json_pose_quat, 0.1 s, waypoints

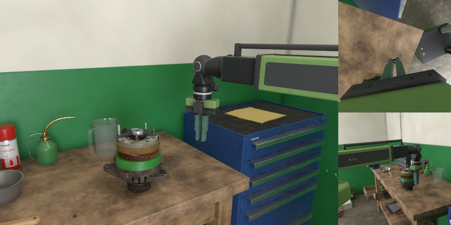R 559 -347 154, 0 0 -100, -96 26 0, 11. Camera 471 565 493, 21 -94 -26, -97 -22 1
{"arm": {"position": [0.559, -0.347, 0.154], "rotation": [0.000, 0.607, -0.795, -0.001], "gripper": 0.011}}

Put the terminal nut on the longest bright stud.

{"arm": {"position": [0.558, -0.347, 0.202], "rotation": [0.000, 0.604, -0.797, -0.001], "gripper": 0.000}}
